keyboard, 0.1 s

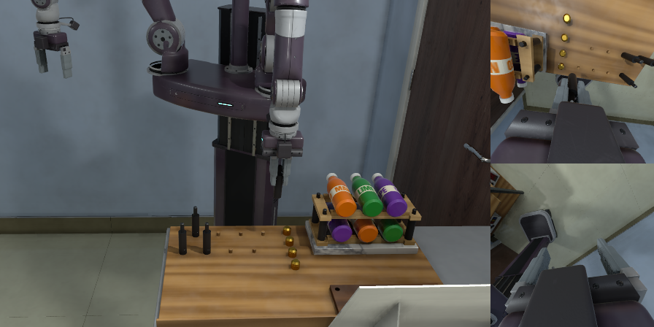R -586 435 1493, 0 100 0, -89 0 46, 94. L 105 562 1053, -1 100 0, -100 -1 -6, 19. Base. Camera 752, 2 44 90, 100 -4 0

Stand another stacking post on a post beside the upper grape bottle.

L> d24 r7 s2 x18
